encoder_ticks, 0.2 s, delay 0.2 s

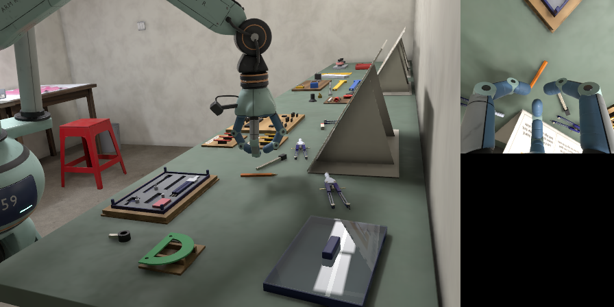R joints -29 47 72 -5 53 -77, 519 300 52, 0 0 -100, -33 94 0, 24, tips 0 -20 132, 17 10 132, -18 10 132. Torso joints 255. Base. Camera 899 -492 316, -48 83 -28, 88 48 -7
1719,2585,2869,1986,2653,1168,24,0,-20,132,17,10,132,-18,10,132,255,0,0,2048

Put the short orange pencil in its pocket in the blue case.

1718,2609,2867,1984,2631,1161,25,0,-20,132,18,10,132,-18,10,133,255,0,0,2048
